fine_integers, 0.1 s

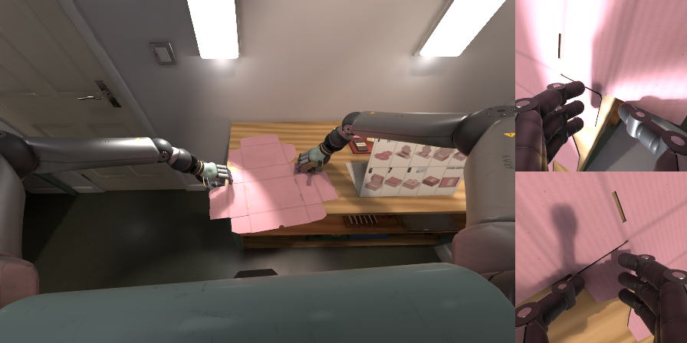R 605 -266 846, 11 32 -94, 27 90 34, 35, tips 0 -26 144, 23 26 147, 0 26 147, -23 26 147. L 557 118 846, 13 -51 -85, -20 83 -53, 37, tips 0 28 145, 23 -26 147, 0 -26 147, -23 -26 147. Base. Head -4 54. Camera 128 -5 1501, 59 -4 -81, -7 -100 0
60482,-26578,84617,4402,30052,5249,3518,0,-2649,14440,2303,2639,14693,0,2639,14693,-2303,2639,14693,55667,11820,84609,-3522,29337,-8375,3682,0,2819,14518,2303,-2632,14670,0,-2632,14670,-2303,-2633,14670,0,0,0,-675,9410

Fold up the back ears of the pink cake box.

57918,-24677,84429,3062,30390,5654,3862,0,-2975,14642,2303,2664,14695,0,2665,14695,-2303,2665,14695,54892,13750,84636,-1769,29855,-8526,4055,0,3084,14530,2303,-2650,14591,0,-2650,14591,-2303,-2650,14591,3,-3,1,-668,9408
